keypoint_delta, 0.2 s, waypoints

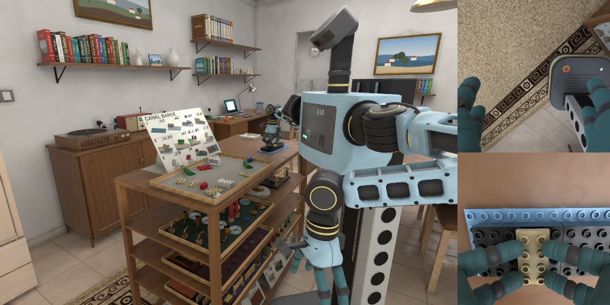R 250 392 1505, -3 100 3, 66 0 75, 15, tips 18 -16 107, 19 15 107, -19 18 108, -19 -18 108. L 175 422 436, 0 100 0, -20 0 98, 112, tips 19 66 131, 19 -66 131, -19 -66 131, -19 66 131. Base. Camera 421, 0 27 96, 100 2 0

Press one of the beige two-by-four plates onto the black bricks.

R501503500510499511490499488t500502499i500496498m500494496r500507496 L500500500 B500500500
